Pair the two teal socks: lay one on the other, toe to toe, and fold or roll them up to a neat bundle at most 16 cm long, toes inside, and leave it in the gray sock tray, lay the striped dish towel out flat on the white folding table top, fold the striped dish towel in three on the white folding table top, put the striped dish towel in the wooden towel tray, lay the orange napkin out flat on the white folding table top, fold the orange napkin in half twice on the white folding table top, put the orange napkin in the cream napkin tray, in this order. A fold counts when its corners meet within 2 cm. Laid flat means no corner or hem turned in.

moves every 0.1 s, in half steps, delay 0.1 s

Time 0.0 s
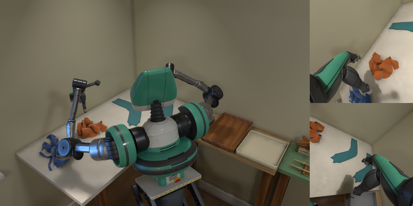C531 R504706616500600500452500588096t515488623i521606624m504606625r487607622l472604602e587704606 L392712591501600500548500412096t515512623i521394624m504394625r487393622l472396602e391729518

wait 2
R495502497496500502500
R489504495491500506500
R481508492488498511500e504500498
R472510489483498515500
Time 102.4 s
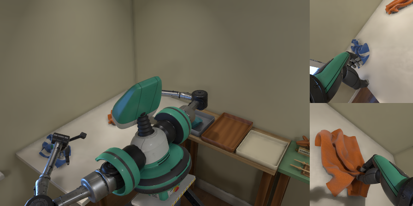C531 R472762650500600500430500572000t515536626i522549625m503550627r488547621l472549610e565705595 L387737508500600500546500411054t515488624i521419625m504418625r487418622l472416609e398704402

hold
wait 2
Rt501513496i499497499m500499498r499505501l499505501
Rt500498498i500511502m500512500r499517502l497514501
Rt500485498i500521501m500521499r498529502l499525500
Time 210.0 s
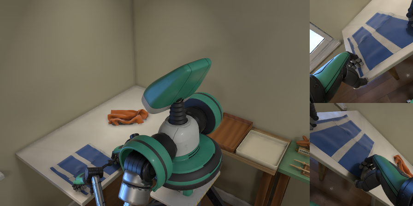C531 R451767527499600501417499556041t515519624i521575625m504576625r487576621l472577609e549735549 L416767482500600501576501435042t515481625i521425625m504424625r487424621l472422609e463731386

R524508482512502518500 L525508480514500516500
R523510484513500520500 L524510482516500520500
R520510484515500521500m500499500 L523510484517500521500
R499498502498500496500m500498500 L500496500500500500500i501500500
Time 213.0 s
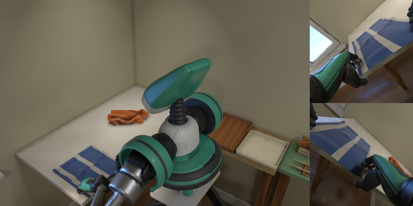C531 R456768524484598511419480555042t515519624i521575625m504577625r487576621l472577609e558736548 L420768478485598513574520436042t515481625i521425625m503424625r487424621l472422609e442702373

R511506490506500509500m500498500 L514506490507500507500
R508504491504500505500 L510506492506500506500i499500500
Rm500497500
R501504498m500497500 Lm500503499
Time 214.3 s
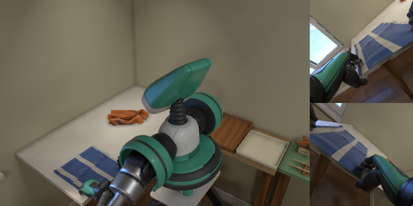C531 R456769523475595517421470553040t515519624i521575625m504573625r487576621l472577609e561736547 L421769478478595520572530438040t515481625i521425625m504428625r487424621l472422609e445703372

R480498516499500497500 L480498516498500499500
R484494514495500492500m501501499 L481494514496500495500m500498500
R486488510492500487500m501502499 L486488510490500489500m500497500
R490486508488500485500m500502500 L490486508486500484500
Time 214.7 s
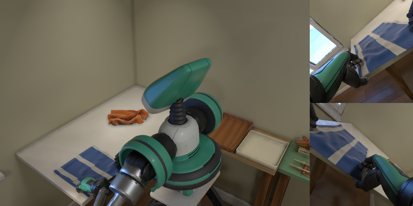C531 R453768526480597514419476554040t515519624i521575625m505573625r487576621l472577609e557736548 L417768481482597516573524437041t515482625i521425625m504426625r487424621l472422609e443704375

R491488506488500485500m500502501 L494488506486500484500
R495492504490500486500 L495492504489500488500
R496494502493500488500m500501500 L496496502492502490500
R497496501495500492500 L499498502494502494500
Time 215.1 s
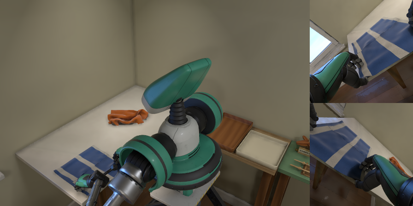C531 R452766527489599507418487555041t515519624i521575625m504575625r487576621l472577609e554736548 L417766481491599509575513435042t515482625i521425625m504425625r487424621l472422609e440705377

L500498500497500498500
hold
hold
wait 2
L499500502
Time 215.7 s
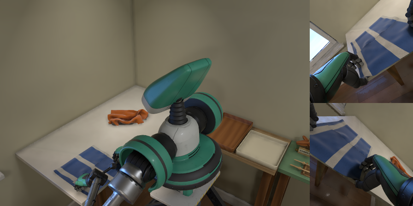C531 R452766527492599505418490556041t515519624i521575625m504575625r487576621l472577609e552736548 L417766481493600507575510435042t515482625i521425625m504425625r487424621l472422609e440705378

hold
L499500502
hold
hold
Rt500501500i500499500m500499500r500499500l500499500 Lt500498500i500502500m500501500r500501500l500503500
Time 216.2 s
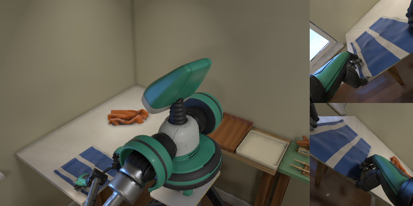C531 R452766527492599505418490556041t515519624i521575625m504575625r487576621l472577609e552736548 L416766482493600507575510435042t515482625i521425625m504425625r487424621l472422609e440705378

Rt500504500i500496500m500495500r500495500l500496500 Lt500494500i500505500m500505500r500505500l500506500
Rl500496500 Ll500506500
Rt500504500i500496500m500495500r500495500l500495500 Lt500495500i500505500m500505500r500505500l500506500
Rt500504500i500496500m500495500r500495500l500495500 Lt500495500i500505500m500505500r500505500l500505500
Ri500496500m500495500r500495500l500495500 Lt500495500i500505500m500505500l500505500
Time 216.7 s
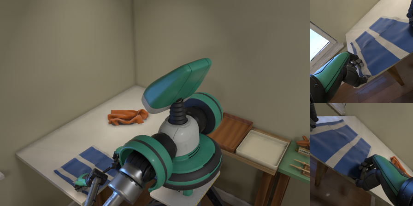C531 R452766527492599505418490556033t515522624i521571625m504570625r487571621l472573609e552736548 L416766482493600507575510435031t515476625i521430625m504430625r487429621l472428609e440705378

Rt500503500i500496500m500495500r500495500l500495500 Lt500495500i500505500m500505500r500505500l501505500
Rt500504500i500496500m500495500r500495500l500495500 Lt500495500i500505500m500505500r500504500l501505500
Ri500496500m500495500r500495500l500494500 L500500500t500495500i500505500m500505500r500504500l500505500
Rt499504500i500496500m500495500r500495500l500494500 Lt500495500i500505500m500505500r500505500l500504500
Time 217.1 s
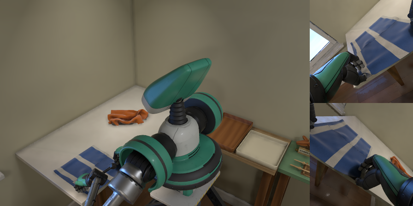C531 R452766527492599505418490556024t516526624i521566625m504564625r487565621l472567609e552736548 L416766482493600507575510435020t515471625i521436625m504436625r487435621l473435609e440705378

Rt499504500i500495500m500495500r500495500l501494500 Lt500495500i500505500m500505500l500504500
Rt500504500i500495500m500495500r500495500l501494500 Lt500495500i500506500m500505500r500505500l500504500
Rt500504500i500495500m500495500r500495500l500494500 Lt500495500i500506500m500505500r500505500l500504500
Rt500504500i500495500m500495500r500495500l500494500 Lt500494500i500506500m500505500r500505500l500504500
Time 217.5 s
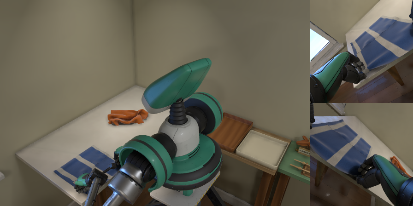C531 R452766527492599505418490556013t515531624i521560625m504558625r487559622l473559609e552736548 L416766482493600507575510435008t515465625i521442626m504442626r487440621l472440609e440705378

Rt500504500i500495500m500495500r500495500l500494500 Lt500493499i500507499m500506499r500505500l500505500
Rt500505500i500495500m500495500r500495500l500494500 Lt500491499i499508498m500506499r500505500l500505500
Rt500505500i500495500m500495500r500495500 Lt500495499i499508498m500507499r500505500l500505500
Rt500505500i500495500m500495500r500495500 Li499502499m500507499r500505500l500505500
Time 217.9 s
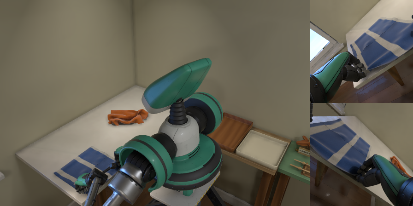C531 R452766527491599505418490556003t515536624i521555626m504552625r487553622l472552610e552736548 L416765482493599507575510435002t515464626i522448626m504445626r487446622l472446609e440705378

Rt500505500i500494499r500496500 Lt500493498i500502499m500503499r500505500
Rt500507499i500494498 Lt500487496i500505498m500503498r500504500
Rt500507499i500497499m500498499 Lt501481494i500506497m500504497
Rt500509497i500495498m500496498 Lt501478493i499507497
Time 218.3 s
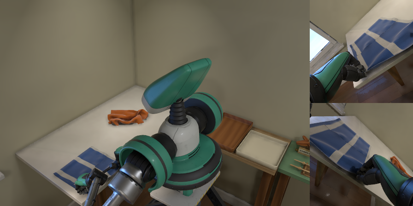C531 R452766527492599505418490556000t515537626i521551626m504550627r487547622l472549610e552736548 L416766482493600507575510435000t515465626i521450625m504448626r487452622l472451609e440705378

Rt501514495i499492497m500494497
Rt501517494i499490497
hold
hold
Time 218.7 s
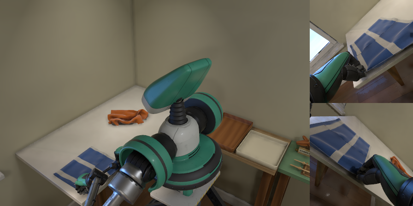C531 R452766527491599505418490556000t516539625i522550626m504549626r487547622l472549610e552736548 L416766482493600507575510435000t515464626i521450625m503448626r487453622l472451609e440705378

Ri498491496m501494497
Rt501517494
R498494503 L497496501
R492482509499500497500 L492486505499498497500
R481468514499500494500 L483474511498498496500
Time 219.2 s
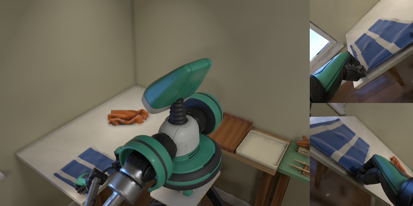C531 R451765527492600505417490556000t515538625i520549625m504548626r487547622l472549610e552736548 L416765482493600507575509435000t515464626i521450625m503448626r487453622l472451609e439705378

R473460520497498493500e460490514 L477466516496498495500
R468458524497498493500 L473462520494498494500
R464458527497498493500 L469464523494498494500
R460460529494498494500 L466466523496500495500
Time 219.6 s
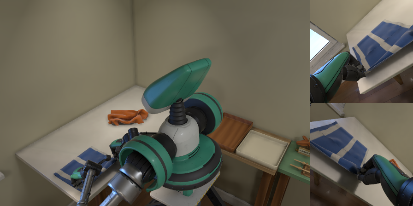C531 R445757531496600503417495555000t515538625i520549625m504548626r487547622l472549610e544734550 L411758485497600503576504436000t515464626i521450625m503448626r487453622l472451609e437706382

R459466530494500494500 L463470524496500495500
R458472532497500493500 L462474525496498495500
R455476533497498493500 L462478530494498494500
R452482533496498495500 L459484530494498494500
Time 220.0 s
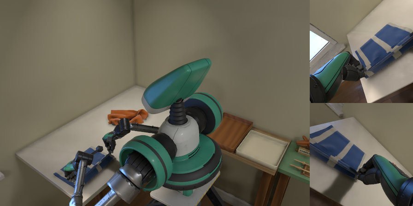C531 R435749539502600500416502554000t515538625i520549625m504548626r487547622l472549610e531730551 L402751492502600499577498436000t515464626i521450625m503448626r487453622l472451609e432710392

R451488535496500495500 L457488529496498495500
R451492535496500495500 L458492528496500495500
R451500535496498495500 L458498528496500495500
R451506535496498495500 L457506529496498495500
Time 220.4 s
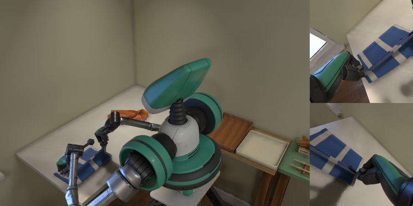C531 R424748546507600496416508553000t515538625i520549625m504548626r487547622l472549610e521725551 L393750498507600496577492437000t515464626i521450625m503449625r487453622l472451609e429713402

R453510536496500495500 L459510530496498495500
R454516534497500493500 L460514529496498495500
R455522533499498494500 L462520525496498495500
R458528532498498496500 L463526524496498495500
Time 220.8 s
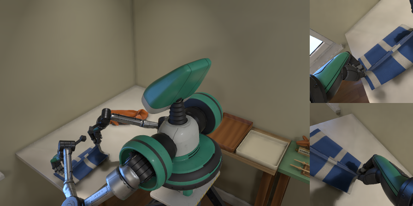C531 R415751552512599494416513552000t515539625i520549625m504548626r487547622l472549610e514721550 L385752503511599493578487438000t515464626i521450625m503449625r487453622l472451609e427714411

R460534532496500495500 L464528522495500497500
R465538528496500495500 L468530520495500497500
R470538524498498496500 L475532517496498495500
R476534518499498497500 L480528513498498496500
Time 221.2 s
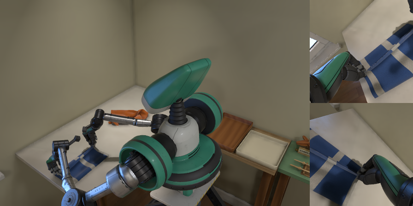C531 R407758558516598490416519551000t515539625i520549625m504548626r487547622l472549610e506715547 L378759508515598489577481439000t515464626i521450625m503449625r487453622l472451609e426714420

R484526514499500497500 L485522509498498499500
R492518509 L492514505
L497506501500500500500
hold
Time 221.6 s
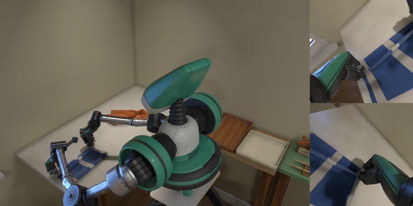C531 R404763561518598489416521550000t515539625i520549625m504548626r487547622l472549610e501711545 L376763510517598488577479440000t515464626i521450625m503449625r487453622l472451609e426715426

hold
hold
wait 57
R503500499 L499498497499500502500
Rt501509497i500499500m500502499r499506501l499506501 L497498498t501488496i500499500m501498500r499493501l499494501
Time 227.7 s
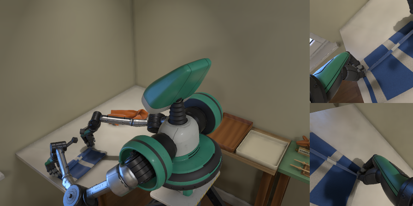C531 R404763561518598490416521550000t515539625i520549625m504548626r487547622l472549610e501711545 L375763510517598488577479440000t515463626i521450625m503448625r487453622l472451609e426715426

R497500505t500492500i501514502m499519502r499517501l498515502 L489498502499500502500t500505498i501486501m500487500r499483502l498484502e495490504
R487498508502500501500t500479499i501526500m500529501r499526502l500526500 L483498508501500503500t500519499i500475500m500476500r499473501l500472500
R478496512504500505500t500476499i500526499m500521499r500523499l501523499e488478504 L477496514504500505500t500524499i500477499m500479500r501474500
R474496514505500508500t500483499m501512497r502514499 L474496519507502507500t500518500i500483499m500486500r501485498
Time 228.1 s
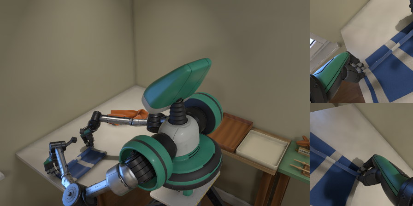C531 R403763562518598490416520551015t515532625i521560628m503564628r486562623l470564611e500710544 L373763510516598488578480440014t515467625i521439627m504437626r486437623l470435611e425713427

R474490519505500510500t500493500i500508499m500505498r501507498l501507499e491480506 L471492519508500510500r501494498l501494499
R476486515506500513500i500502500 L473488520508500510500t500502500
R479484515508500513500m500502500e501486510 L476482518508500513500r500499500l501498500
R481478511508500513500r500501500 L480476516508500513500
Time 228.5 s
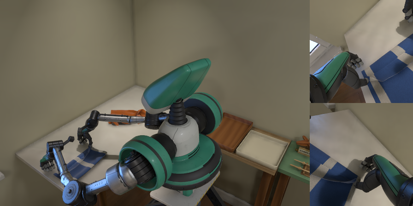C531 R397762565511599494415512551047t515515624i521578626m504577625r487577621l472579610e498706546 L367762514510599493578488439047t515485625i521422626m504423626r487422621l472421609e424713430

R489464510507500512500 L486464510510500511500
R494454506507500512500 L494454506510500511500
R501444503507500512500 L500444500510500511500
R508444498507500512500 L505446496508500510500
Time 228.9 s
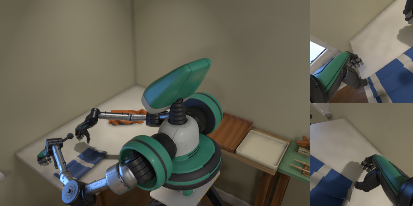C531 R394754568502600500414502551048t515516625i521578626m504578625r487578621l472580609e499705549 L363754517501600500579499439047t515485624i521422626m504423626r487421622l473420609e424712429

R507464497505500508500 L505464496
L503488499501500503500
hold
hold
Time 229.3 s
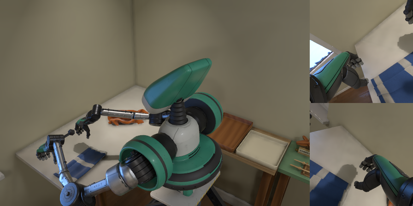C531 R395747568496600503414495551048t515516625i521578626m504578625r487578621l472580609e503706552 L364747517495600503579505439047t515485624i521422626m504423626r487421622l473420609e423711425

R509498494 L509500494
R519500486501500503500 L518500488502500501500
R527504480502500504500 L524502482505502503500
R533508478504500505500 L527506480504502505500
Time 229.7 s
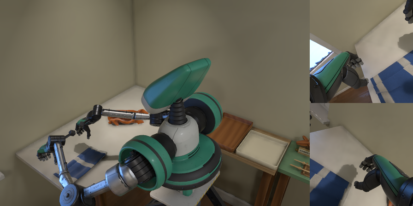C531 R397747566495600504414494551048t515516625i521578626m504578625r487578621l472580609e507710554 L366747515495600504579507439047t515485624i521422626m504423626r487421622l473420609e424712421

R531510477503498507500e539524518 L526508479504502505500
R529512478501498506500 L524510482505502503500
R526512481502498504500 L523512484505502503500
R525514483502500504500 L521514483502502504500
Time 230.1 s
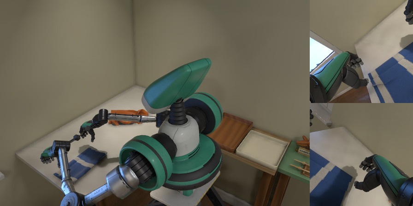C531 R403749562491599506414489551048t515516625i521578626m504578625r487578621l472580609e513714556 L371749512492599507578511438047t515485624i521422626m504423626r487421622l473420609e426714415

R521516485502500504500 L517516485504502505500
R518516488503500507500 L515516488
R514516490503498507500 L513516492505502503500
R511516490502498504500 L512516493504502505500
